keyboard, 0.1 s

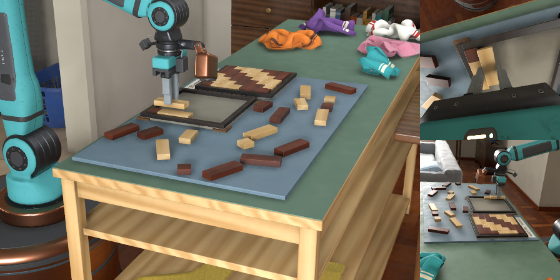R -108 557 1660, 0 100 0, 41 0 91, 29. Camera 612, 0 38 93, 100 1 0

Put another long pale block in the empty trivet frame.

> a1 f4 x28
